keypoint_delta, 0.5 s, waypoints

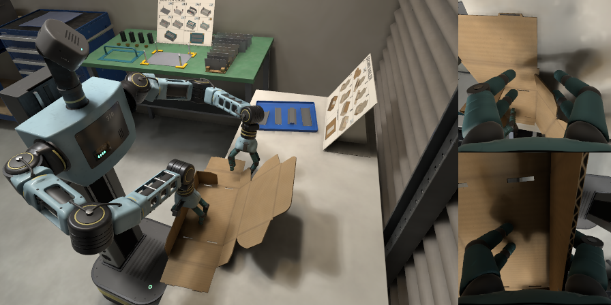R -181 872 638, 2 100 -1, -95 2 30, 61, tips 18 -41 130, 19 36 131, -19 37 130, -19 -41 130. L 5 843 836, -20 93 -30, 96 13 -23, 58, tips 18 37 131, 19 -37 131, -19 -37 131, -19 37 131. Base. Camera 1687, -4 67 74, 100 6 0

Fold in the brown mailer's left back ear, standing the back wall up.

R500504500492501502500499499t500503501i500501500m500500500r500503500 L452467457498517565494495487t500500500i500500500m500500499r500500500 B500500500
